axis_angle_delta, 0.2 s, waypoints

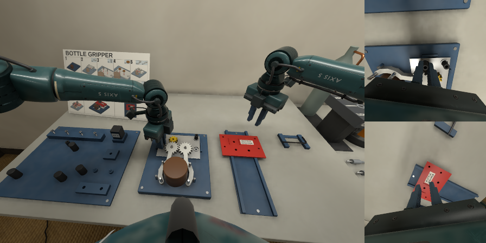R 501 -261 937, 0 0 -100, -82 -58 0, 22. L 448 76 869, 0 0 -100, 94 -33 0, 12. Base. Head 0 42. Camera 113 0 1279, 74 0 -67, 0 -100 0

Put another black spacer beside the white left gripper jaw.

right position: 0.0 0.0 0.0
left position: 0.0 0.0 -0.1; rotation: 0.07 0.99 0.09 0.1; gripper: 2.2
base: 0.0 0.0 0.0
head: -0.2 0.0
